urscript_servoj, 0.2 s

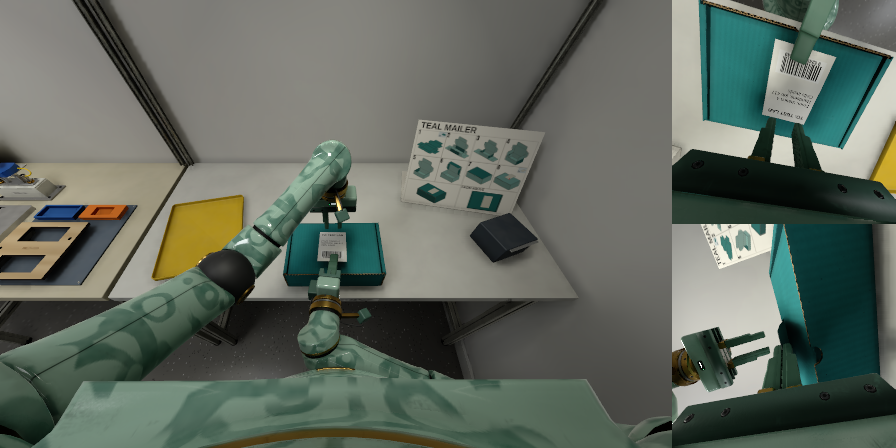R joints 8 4 -67 92 -46 -88 22, 395 4 966, 97 -12 -20, -20 3 -98, 0. L joints 47 -8 -37 69 74 -138 94, 490 6 998, 1 0 -100, -1 100 0, 24. Torso joints 463. Base. Head 0 52. Camera 105 0 1493, 61 0 -79, 0 -100 0
servoj([0.1368, 0.0657, -1.1660, 1.6069, -0.7947, -1.5397, 0.3855]) # right
rq_move(255) # right
servoj([0.8158, -0.1409, -0.6544, 1.2022, 1.2867, -2.4135, 1.6355]) # left
rq_move(200) # left
set_torso([0.463])
set_base([0.000, 0.000, 0.0000])
set_head([-0.0037, 0.9119])

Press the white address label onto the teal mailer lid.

servoj([0.1371, 0.0656, -1.1657, 1.6075, -0.7937, -1.5397, 0.3840]) # right
servoj([0.8092, -0.1337, -0.6668, 1.1873, 1.2557, -2.3602, 1.5983]) # left
set_base([0.000, 0.000, -0.0002])
set_head([-0.0010, 0.9121])
